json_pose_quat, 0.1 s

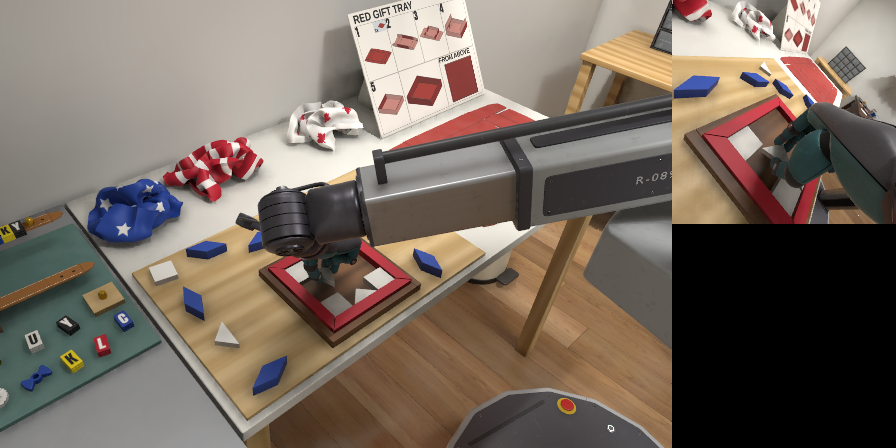R 390 461 855, 2 -5 -100, 47 -88 6, 16, tips 15 31 122, 24 62 123, 6 62 123, -8 29 65, -17 31 57. Base. Camera -166 784 1492, 66 -40 -64, -49 -87 4
{"arm": {"position": [0.390, 0.461, 0.855], "rotation": [0.028, 0.969, 0.244, 0.005], "gripper": 0.016, "thumb": [0.015, 0.031, 0.122], "index": [0.024, 0.062, 0.123], "middle": [0.006, 0.062, 0.123], "ring": [-0.008, 0.029, 0.065], "little": [-0.017, 0.031, 0.057]}, "base": [0.000, 0.000, 0.000]}

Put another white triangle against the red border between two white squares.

{"arm": {"position": [0.390, 0.462, 0.849], "rotation": [0.021, 0.971, 0.240, 0.005], "gripper": 0.002, "thumb": [0.016, 0.042, 0.118], "index": [0.023, 0.056, 0.122], "middle": [0.006, 0.057, 0.121], "ring": [-0.008, 0.029, 0.064], "little": [-0.016, 0.031, 0.058]}}
